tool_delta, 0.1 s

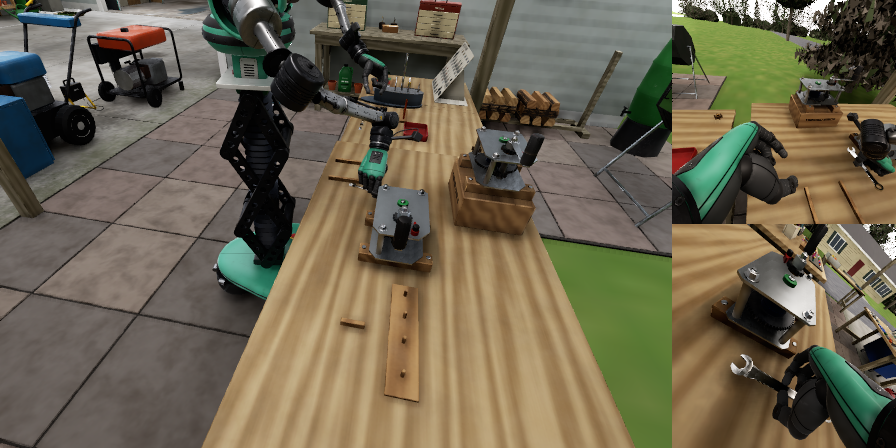R 151 567 863, 3 100 -1, -31 0 -95, 2, tips 18 34 107, 19 56 107, 7 45 63, -11 42 56, -22 41 51. L 155 361 1212, -6 72 -69, -100 0 8, 17, tips 15 -25 124, 15 -70 125, 6 -43 74, -10 -40 66, -21 -40 59. Base. Camera 1447, 3 62 78, 100 -5 0

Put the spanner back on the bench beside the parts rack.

R476505496501503487498t501504497i501497498m500500500r500500501l500500500 L500500500500500500499t500500500i500501500m501500500r500500500l500500500
